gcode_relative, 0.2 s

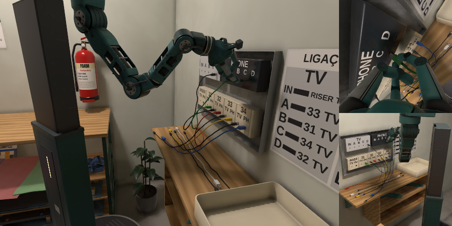R 320 -553 399, 52 -42 -74, -52 53 -67, 23, tips 0 29 106, 12 7 153, -14 8 154. Base. Camera -421 -826 493, 75 60 -30, 63 -78 1

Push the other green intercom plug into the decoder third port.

G91 G1 X2.7 Y-2.2 Z-0.1 A0.0 B0.1 C0.0 S8.4
